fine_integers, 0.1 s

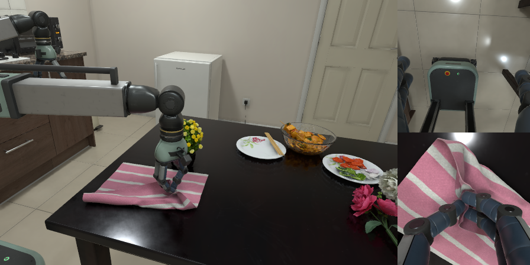R 232 -784 41, 0 1 -100, -80 60 1, 0, tips 0 -7 146, 12 5 147, -12 7 147. L 585 -80 191, 0 0 -100, 0 -100 0, 126, tips 0 75 145, 12 -74 147, -12 -74 147. Camera -311 -1002 469, 88 24 -41, 28 -96 4
23245,-78416,4146,14117,-28047,-102,0,0,-676,14628,1151,541,14708,-1152,673,14747,58534,-8045,19094,-31398,4,-6,12610,0,7516,14544,1151,-7410,14652,-1152,-7409,14652

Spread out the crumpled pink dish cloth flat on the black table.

24139,-78916,4104,12192,-28946,-115,19,0,451,14156,1151,-241,14354,-1151,-274,14340,58518,-8048,19100,-31406,10,-2,12610,0,7516,14543,1151,-7410,14652,-1152,-7409,14652
